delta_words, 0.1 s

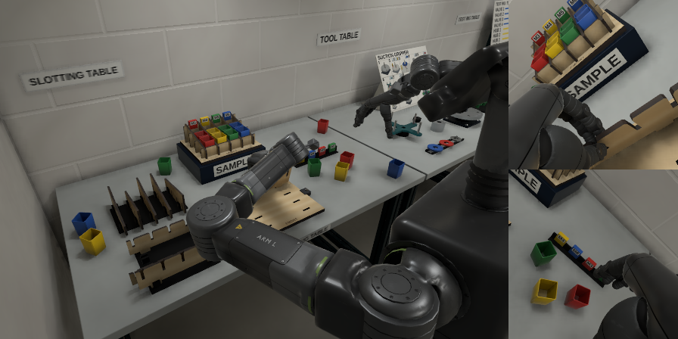R 371 430 927, 0 100 0, -65 0 76, 96, tips 15 -12 123, 21 106 124, 4 106 125, -13 107 122, -28 104 102. L 22 556 836, -12 98 16, 53 20 -82, 0, tips 15 -40 124, 23 -54 125, 7 -54 125, -10 -43 56, -22 -41 51. Base. Camera 634, -1 53 85, 100 1 0

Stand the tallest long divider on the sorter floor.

R right 0 L left 7 down 5 away 10 tipnear 6 tipright 4t502479491i497511495m498511494r500500500l500500500 B500500500
